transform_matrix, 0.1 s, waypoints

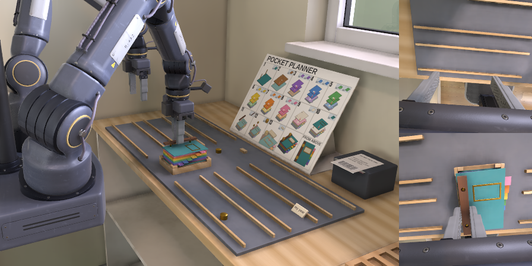R 436 30 84, -1 0 -100, 1 -100 0, 13. L 413 280 160, -1 0 -100, 1 -100 0, 85. Base. Camera -88 -1059 552, 45 82 -35, 88 -48 1
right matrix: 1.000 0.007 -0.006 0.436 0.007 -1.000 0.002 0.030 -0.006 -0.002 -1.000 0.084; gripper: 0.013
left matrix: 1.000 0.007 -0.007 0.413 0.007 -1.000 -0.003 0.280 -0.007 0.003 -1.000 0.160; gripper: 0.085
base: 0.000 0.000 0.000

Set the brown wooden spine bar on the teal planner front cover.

right matrix: 1.000 0.001 -0.007 0.437 0.001 -1.000 -0.003 0.030 -0.007 0.003 -1.000 0.079; gripper: 0.008
left matrix: 1.000 0.005 -0.010 0.414 0.005 -1.000 -0.005 0.280 -0.010 0.005 -1.000 0.160
